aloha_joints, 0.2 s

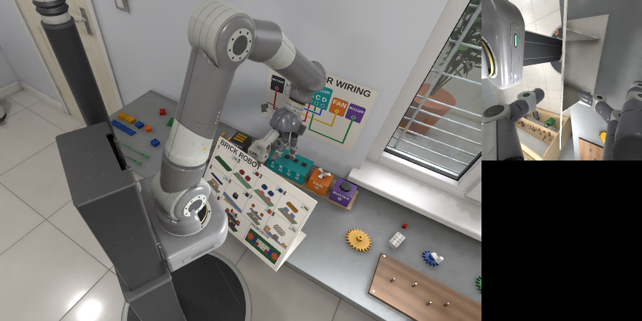R joints -10 14 1 114 -32 97 -33, 385 50 295, -48 -12 -87, 84 23 -50, 63, tips 0 -44 170, 30 122 159, 0 42 172, -30 121 160. Torso joints 730. Base. Camera -70 -451 992, 39 56 -73, 85 -52 5
[-0.172, 0.252, 0.010, 1.997, -0.553, 1.697, -0.581, 0.41, 0.000, -0.044, 0.170, 0.030, 0.122, 0.159, 0.000, 0.042, 0.172, -0.030, 0.121, 0.160, 0.730, 0.000, 0.000, 0.000]

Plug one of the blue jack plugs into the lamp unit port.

[-0.174, 0.258, 0.010, 2.025, -0.539, 1.649, -0.556, 0.42, 0.000, -0.044, 0.170, 0.030, 0.125, 0.156, 0.000, 0.043, 0.173, -0.030, 0.125, 0.156, 0.730, 0.000, 0.000, 0.000]
